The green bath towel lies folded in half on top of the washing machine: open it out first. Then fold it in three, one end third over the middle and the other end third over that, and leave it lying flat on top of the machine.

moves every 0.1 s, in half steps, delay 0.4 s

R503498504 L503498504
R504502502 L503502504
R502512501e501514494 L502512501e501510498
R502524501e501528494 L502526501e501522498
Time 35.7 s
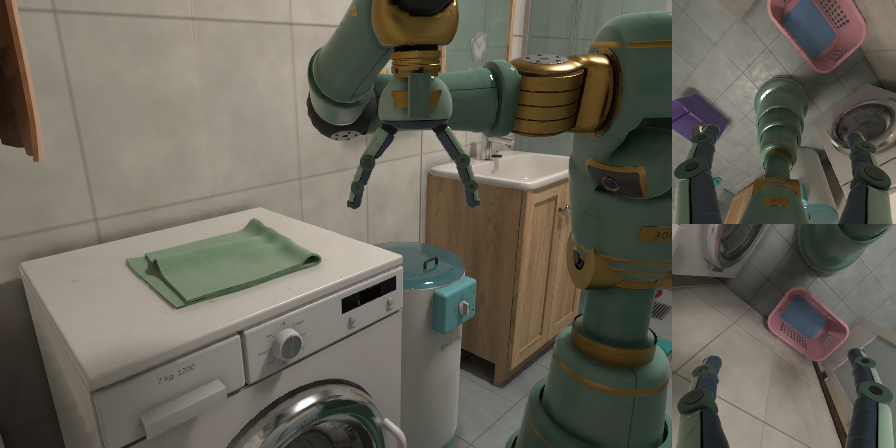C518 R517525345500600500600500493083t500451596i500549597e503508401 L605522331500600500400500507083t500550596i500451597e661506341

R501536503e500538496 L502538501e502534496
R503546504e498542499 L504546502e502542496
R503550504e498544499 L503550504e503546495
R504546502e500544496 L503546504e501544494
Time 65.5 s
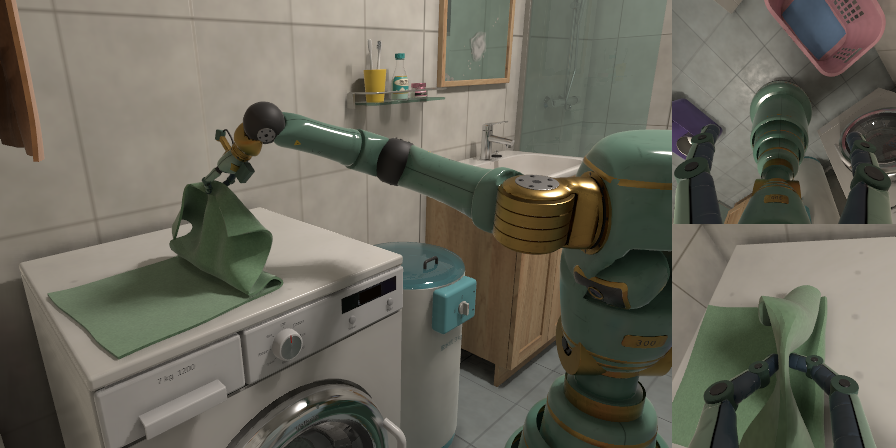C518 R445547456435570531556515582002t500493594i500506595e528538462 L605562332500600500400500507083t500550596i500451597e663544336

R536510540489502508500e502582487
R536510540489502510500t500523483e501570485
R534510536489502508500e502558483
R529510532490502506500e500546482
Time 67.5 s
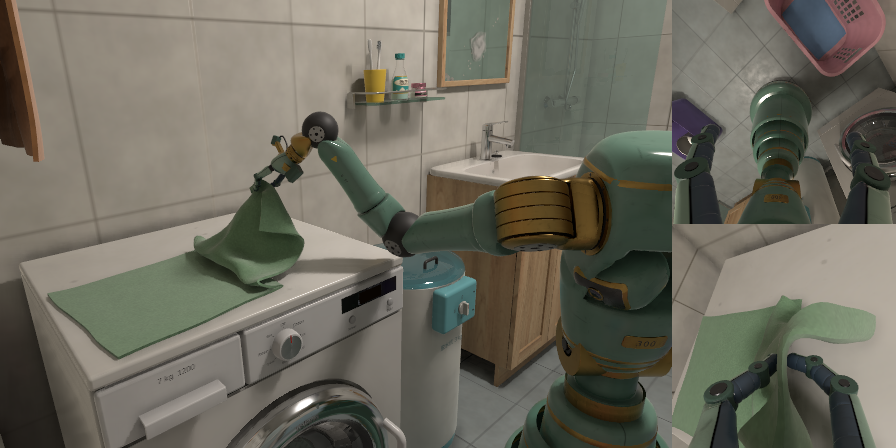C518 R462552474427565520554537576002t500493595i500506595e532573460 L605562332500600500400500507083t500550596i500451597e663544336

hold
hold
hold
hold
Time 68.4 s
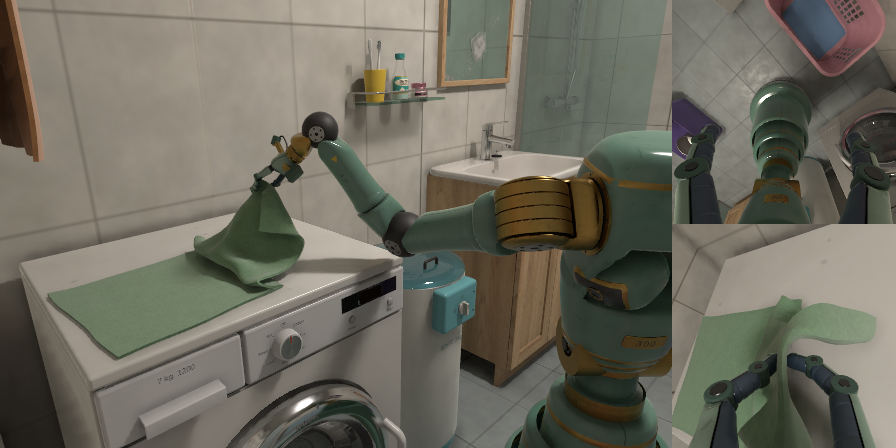C518 R462552474427565520554538576002t500493595i500506595e532573460 L605562332500600500400500507083t500550596i500451597e663544336

R502448501e497450507 L502450501e498450508
R502450501e497452505 L502454501e499450506
R502460501e500460504 L502462501e501456507
R502474501e503474504 L502478501e502470505
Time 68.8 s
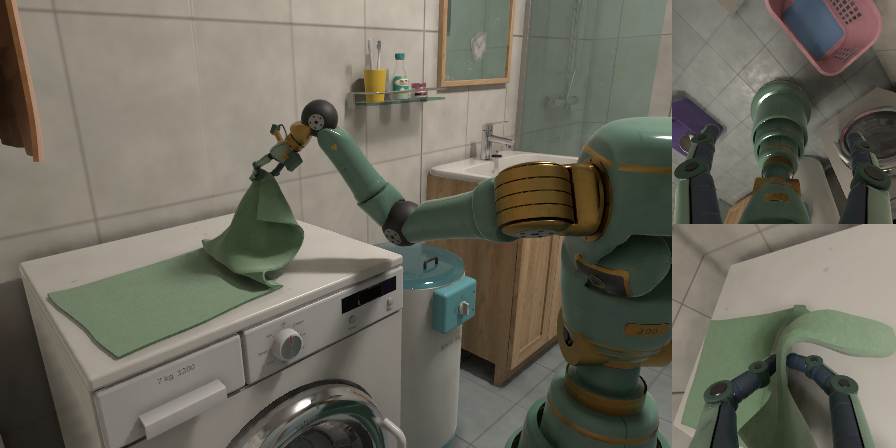C518 R461543474426565519553538576002t500493595i500506595e531565462 L605553332500600500400500507083t500550596i500451597e663535337

hold
hold
R502498501
hold
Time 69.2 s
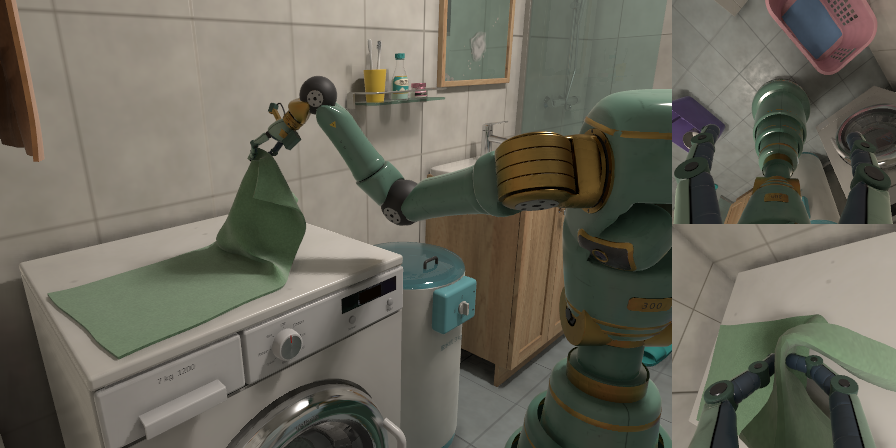C518 R461535474426565519553538576002t500493595i500506595e532557463 L605546332500600500400500507083t500550596i500451597e663526339

hold
hold
hold
hold
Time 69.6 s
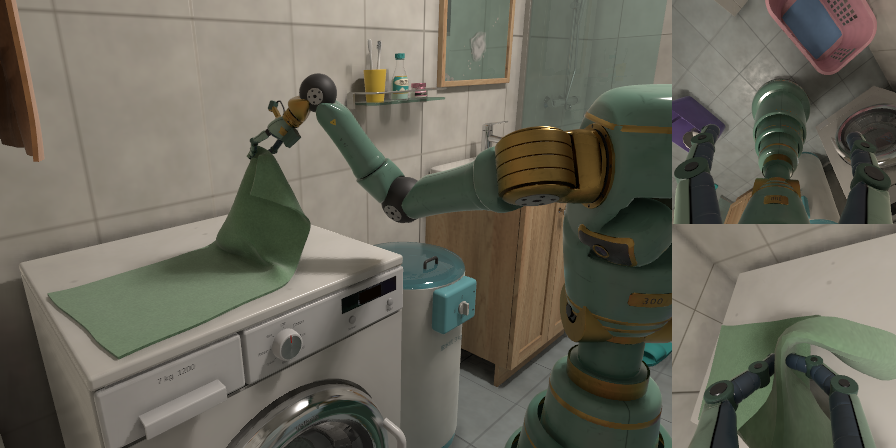C518 R461535474426565519553538576002t500493595i500506595e532556463 L605546332500600500400500507083t500550596i500451597e663526339

hold
hold
hold
hold
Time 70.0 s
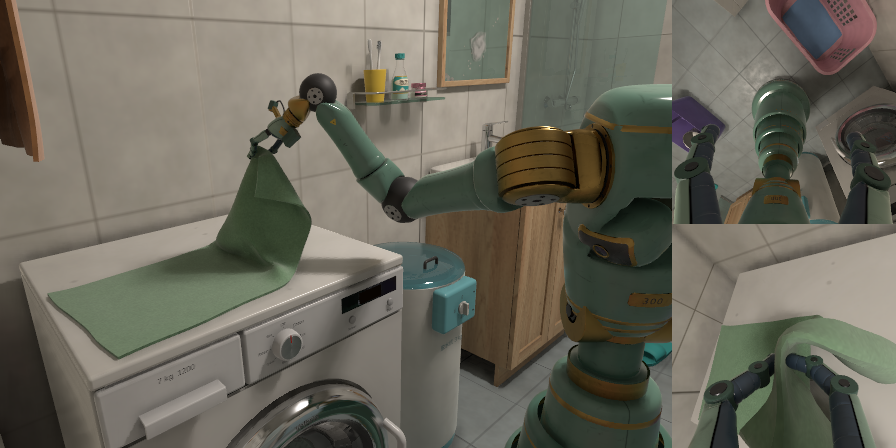C518 R461535474426565519553538576002t500493595i500506595e532556463 L605546332500600500400500507083t500550596i500451597e663526339

hold
hold
hold
hold
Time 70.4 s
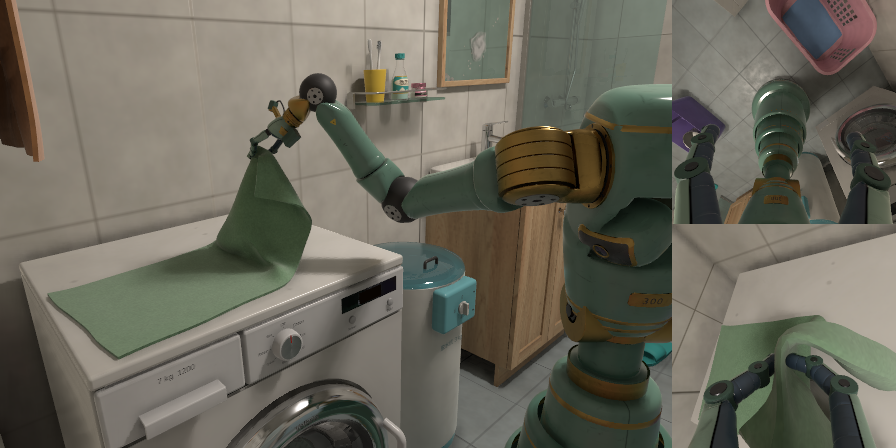C518 R461535474426565519553538576002t500493595i500506595e532556463 L605546332500600500400500507083t500550596i500451597e663526339

hold
hold
hold
hold
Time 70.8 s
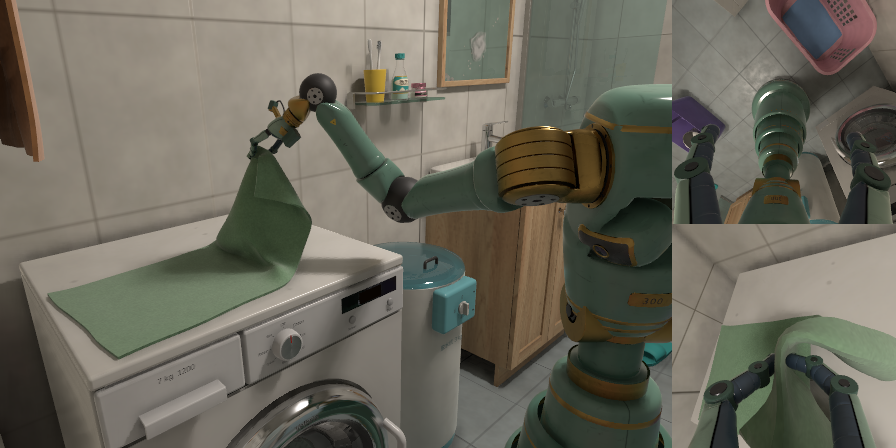C518 R461535474426565519553538576002t500493595i500506595e532556463 L605546332500600500400500507083t500550596i500451597e663526339

hold
hold
hold
hold
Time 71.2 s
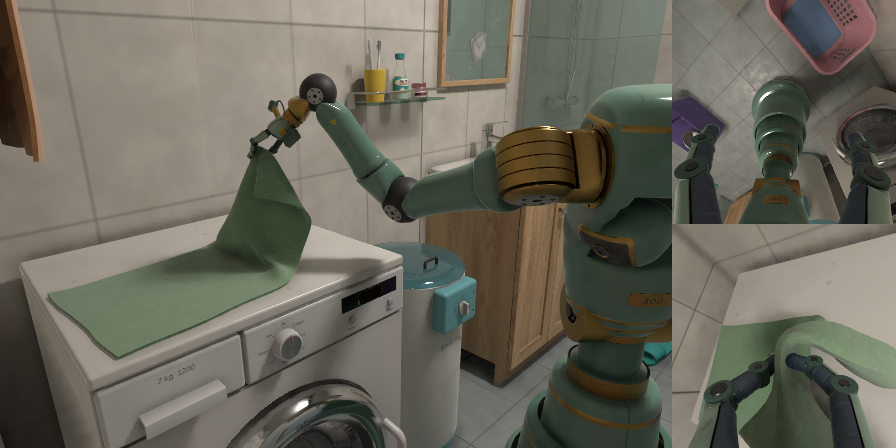C518 R461535474426565519553538576002t500493595i500506595e532556463 L605546332500600500400500507083t500550596i500451597e663526339

hold
hold
hold
hold
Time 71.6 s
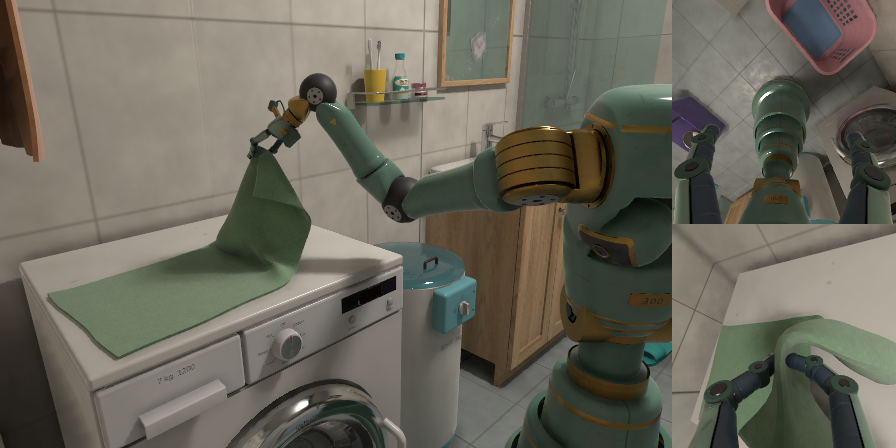C518 R461535474426565519553538576002t500493595i500506595e532556463 L605546332500600500400500507083t500550596i500451597e663526339

hold
hold
hold
hold
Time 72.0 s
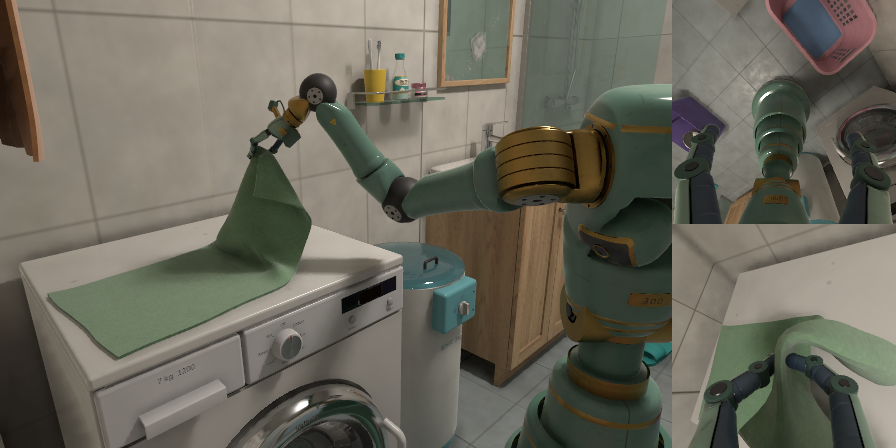C518 R461535474426565519553538576002t500493595i500506595e532556463 L605546332500600500400500507083t500550596i500451597e663526339

hold
hold
hold
hold
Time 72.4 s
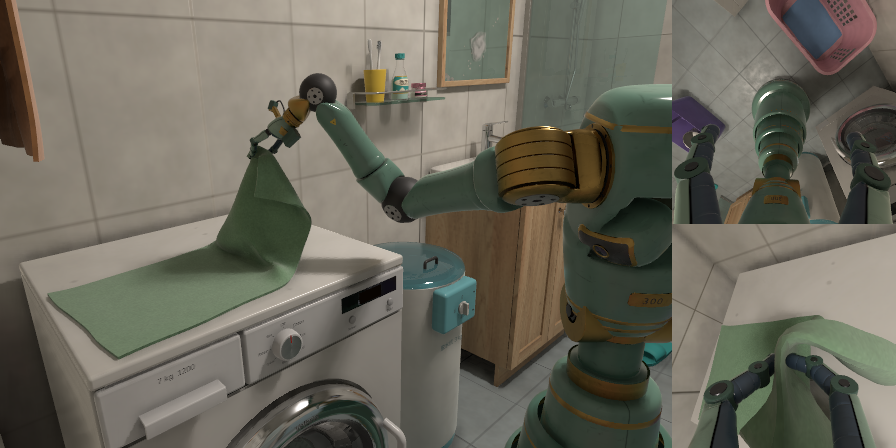C518 R461535474426565519553538576002t500493595i500506595e532556463 L605546332500600500400500507083t500550596i500451597e663526339

hold
hold
hold
hold
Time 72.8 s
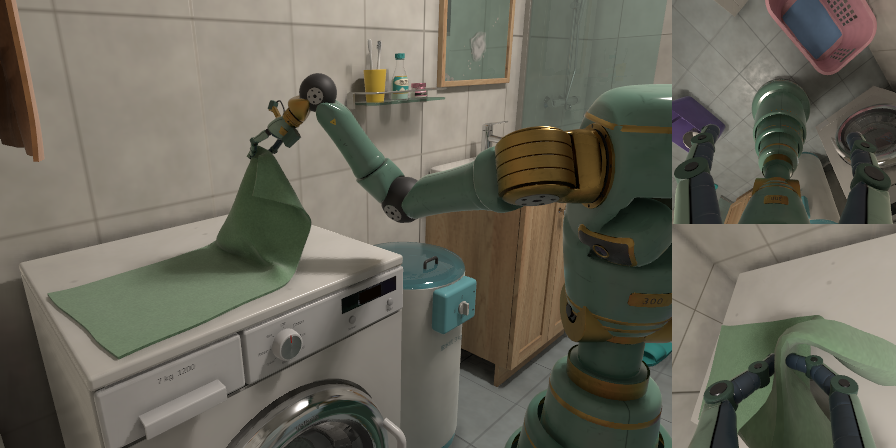C518 R461535474426565519553538576002t500493595i500506595e532556463 L605546332500600500400500507083t500550596i500451597e663526339

hold
hold
hold
hold
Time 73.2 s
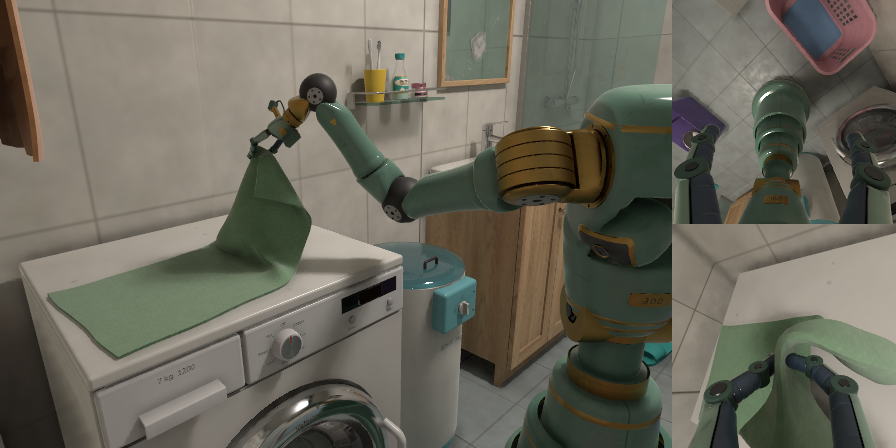C518 R461535474426565519553538576002t500493595i500506595e532556463 L605546332500600500400500507083t500550596i500451597e663526339

R503500504500498500500
R505500504503496499500
R504500506504492500500e499504497
R503502508507490499500e496506494
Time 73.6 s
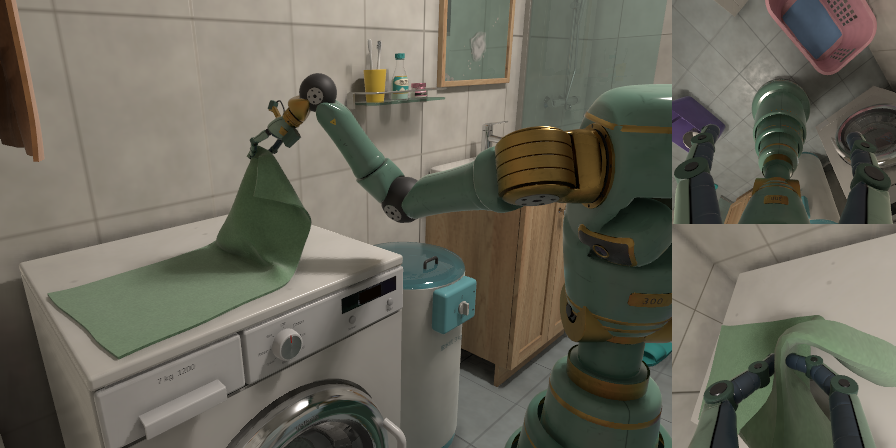C518 R461535474426565519553538576002t500493595i500506595e532556463 L605546332500600500400500507083t500550596i500451597e663526339

R504504511507488499500e498508495
R505504513509486500500e500508496
R505504513509484500500e500508496
R505504513509484500500e500506496
